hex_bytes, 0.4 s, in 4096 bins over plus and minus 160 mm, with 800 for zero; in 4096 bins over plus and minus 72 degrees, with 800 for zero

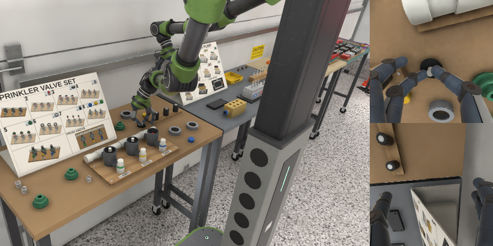R -32 621 1551, 0 100 0, -73 0 68, 126, tips 0 -75 146, 12 74 147, -12 74 147. L -124 767 1278, 6 99 9, -87 9 -48, 20, tips 0 8 144, 12 -46 147, -12 -12 149. Camera 792, 5 50 86, 99 -11 0

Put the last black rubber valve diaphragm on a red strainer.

8018008008008008000008008008008008008008008008007F07FB76E800800800F57800800800800800800800800800
